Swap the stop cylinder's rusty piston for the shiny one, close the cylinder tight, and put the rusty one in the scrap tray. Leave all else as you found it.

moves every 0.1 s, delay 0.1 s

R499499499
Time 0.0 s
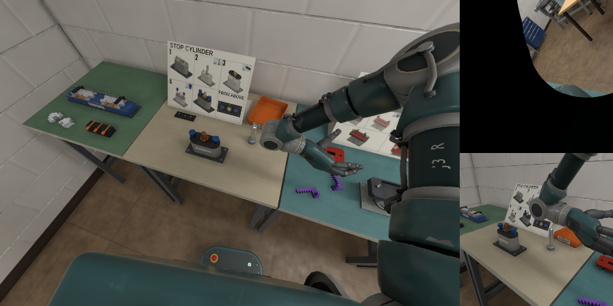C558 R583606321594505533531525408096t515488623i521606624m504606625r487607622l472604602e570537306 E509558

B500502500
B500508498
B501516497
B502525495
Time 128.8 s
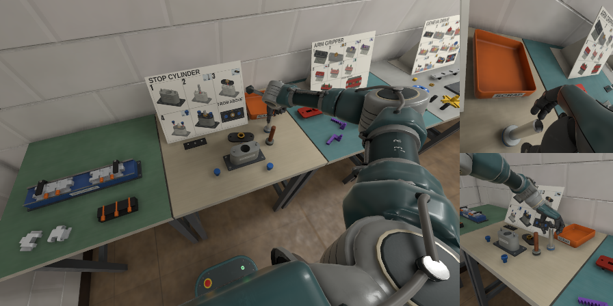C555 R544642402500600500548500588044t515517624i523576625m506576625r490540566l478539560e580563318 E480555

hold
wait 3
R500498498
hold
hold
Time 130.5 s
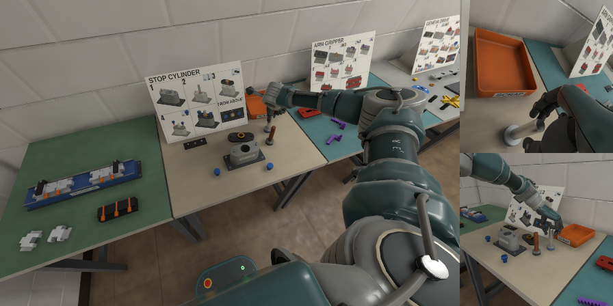C555 R544643402500600500548500588027t515525624i523569625m506566625r490540566l478539560e580563319 E480555

Rt500504500i500497500m500495500
Rt500504500i500497500m500495500
Rt500504500i500497500m500495500
Rt500504500i500497501m500499500
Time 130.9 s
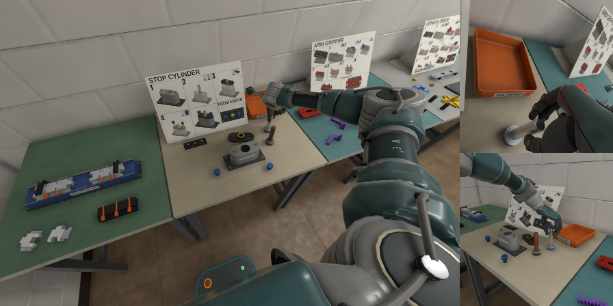C555 R544643402500600500548500588018t515530624i523565625m506560625r490540566l478539560e580563319 E480555

Rt500499500i500497501m500501500
Ri500496500
Rt500499500i500494500
Rt500504499i500497499m500498499
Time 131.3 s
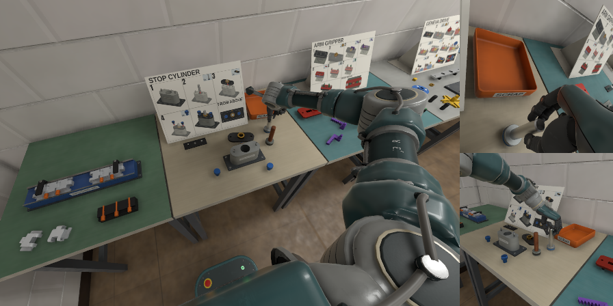C555 R544643402500600500548500588016t515530625i524562626m506561626r490540566l478539560e580563319 E480555

R499498498t501511497i499495498m500495498r500501498l501500498
Rt501512497m500495498r500500497
R500497498t501509497l501501497
R500496499t501510497i499494498m500495498r500500497l501500497
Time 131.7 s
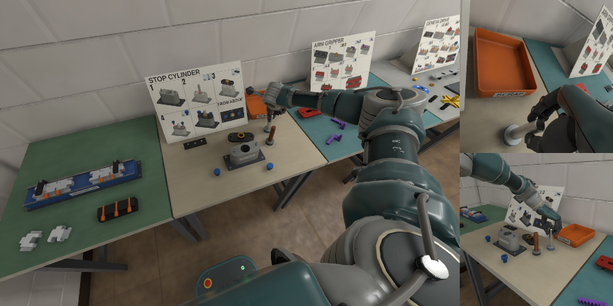C555 R544643402500600500548500588013t515532624i524561626m506559625r490540565l479539559e580563318 E480555

Rt501511497i499493498r500500497
Rt501513496i499492497m499494497r500500497l500500498
Rt501515496i499491497m499493497r500500497l500500498
Rt501516495m499492497l500500498
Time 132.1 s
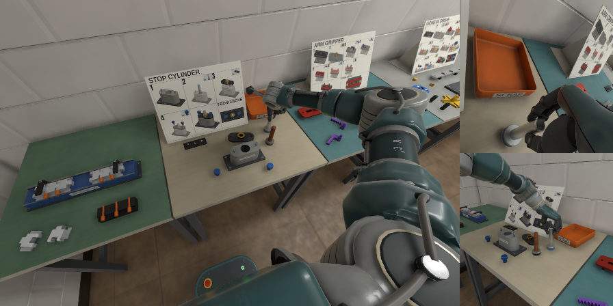C555 R544642402500600500548500588012t515532624i524560625m507559625r491540561l479539555e580563318 E480555

Rm500493497r500501497l500501498
R499496498i498491497l500501498
R499493498l500501498
R499489498r499501499
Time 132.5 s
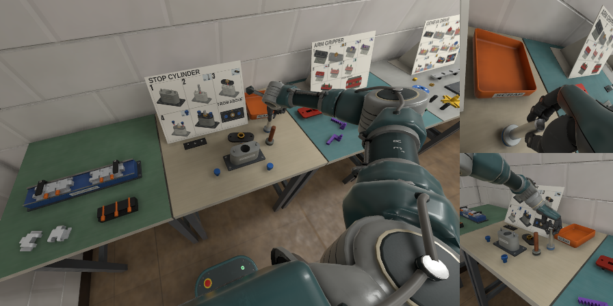C555 R544642402500600500548500588011t515533624i524560625m506558625r491541558l479540553e580563318 E480555

R499484498
R500481498e502491500
R500482499t502516495r500501499l500501499
R500488499
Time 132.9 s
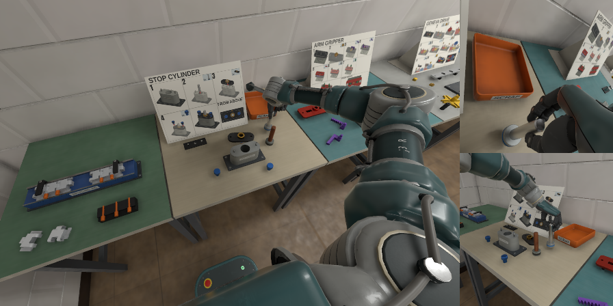C555 R544637402500600500548500588012t515533624i524560625m506558625r490541557l478541552e582561318 E480555

hold
R499497498
hold
hold
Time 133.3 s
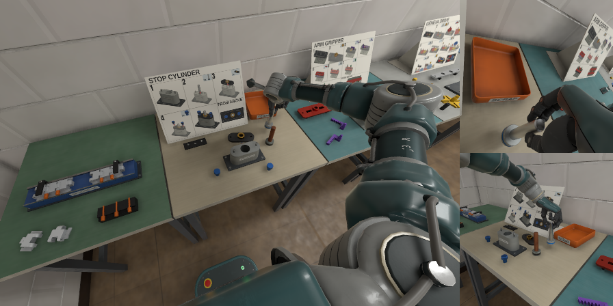C555 R544635402500600500548500588012t515533624i524560625m506558625r490542556l478542551e582559317 E480555

R494493492500499500500
R489488484500497500500
R481481474500495500500
R476476467500495500500
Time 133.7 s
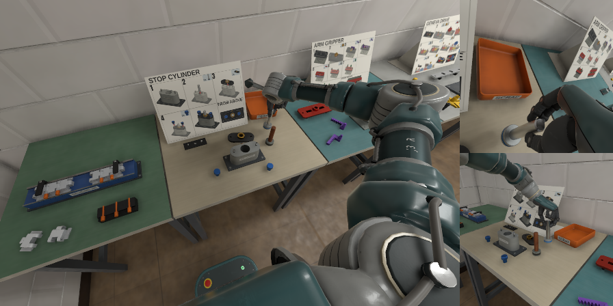C555 R542633399500600500546500589012t515533624i524560625m506558625r490542556l478542551e583558316 E480555

R471473463500494500500
R470474461500493500500
R470476460500493500500e507491495
R470477460500493500500e504492497
